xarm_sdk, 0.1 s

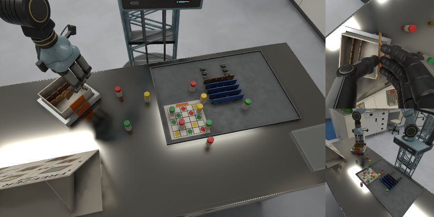R 556 -248 1002, -3 7 -100, 45 89 5, 0, tips 0 -12 175, 30 9 178, 0 9 178, -30 9 178. Camera 1022 31 1583, -51 2 -86, 4 100 0
arm.set_servo_cartesian([556.0, -247.9, 1001.6, 177.2, -3.2, 153.3])
arm.set_gripper_position(0)
arm.move_thumb(0.0, -12.1, 175.1)
arm.move_index(30.3, 9.0, 177.7)
arm.move_middle(0.0, 8.9, 177.9)
arm.move_ring(-30.3, 8.9, 177.6)

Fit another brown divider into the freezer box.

arm.set_servo_cartesian([562.0, -280.5, 996.2, 177.4, -3.1, 144.3])
arm.set_gripper_position(3)
arm.move_thumb(0.0, -3.3, 171.6)
arm.move_index(30.3, 4.1, 175.7)
arm.move_middle(0.0, 3.7, 175.8)
arm.move_ring(-30.3, 4.1, 175.7)
